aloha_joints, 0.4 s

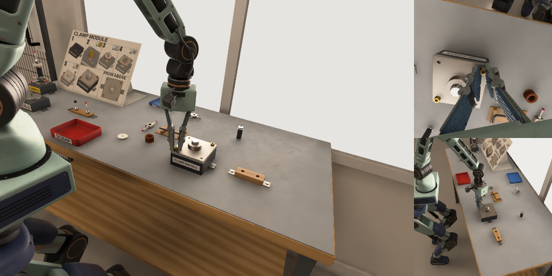R joints 36 19 14 122 -8 40 -53, 388 -161 78, -1 0 -100, -58 81 0, 11. Torso joints 303. Base. Camera -116 -554 468, 76 43 -49, 54 -83 11
[0.636, 0.335, 0.246, 2.135, -0.132, 0.691, -0.925, 0.08, 0.303, 0.000, 0.000, 0.000]

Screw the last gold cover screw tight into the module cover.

[0.453, 0.332, 0.036, 2.130, -0.016, 0.685, -0.059, 0.00, 0.303, 0.000, 0.000, 0.000]
